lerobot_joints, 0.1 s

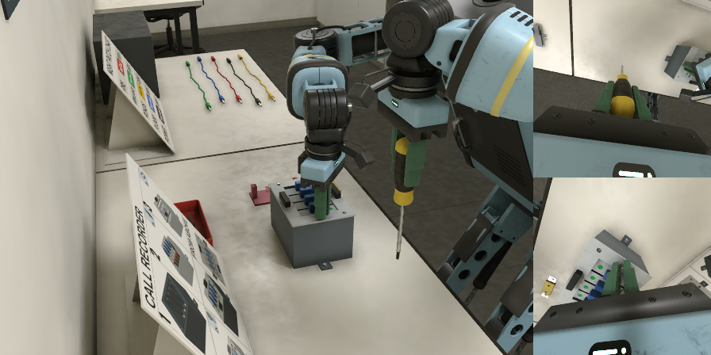R joints 110 -1 -90 78 -95 89 119, 477 82 119, 1 0 -100, 64 77 1, 8. L joints 134 61 -86 110 -73 106 -127, 435 313 312, -1 0 -100, 1 -100 0, 29. Torso joints 426. Base. Camera 794 965 702, -20 -85 -48, -97 25 -4
{"right_j1.pos": 109.9, "right_j2.pos": -1.4, "right_j3.pos": -89.8, "right_j4.pos": 78.1, "right_j5.pos": -95.4, "right_j6.pos": 89.3, "right_j7.pos": 119.4, "right_grip.pos": 7, "left_j1.pos": 134.4, "left_j2.pos": 60.6, "left_j3.pos": -86.0, "left_j4.pos": 110.2, "left_j5.pos": -72.7, "left_j6.pos": 106.5, "left_j7.pos": -126.9, "left_grip.pos": 26, "t1.pos": 426.0, "forward.pos": 0.0, "left.pos": 0.0, "turn_left.pos": 0.0}

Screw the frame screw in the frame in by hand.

{"right_j1.pos": 109.5, "right_j2.pos": -1.6, "right_j3.pos": -89.3, "right_j4.pos": 77.8, "right_j5.pos": -95.8, "right_j6.pos": 89.9, "right_j7.pos": 138.8, "right_grip.pos": 5, "left_j1.pos": 134.4, "left_j2.pos": 60.6, "left_j3.pos": -86.0, "left_j4.pos": 110.2, "left_j5.pos": -72.7, "left_j6.pos": 106.5, "left_j7.pos": -126.9, "left_grip.pos": 0, "t1.pos": 426.0, "forward.pos": 0.1, "left.pos": 0.0, "turn_left.pos": 0.0}
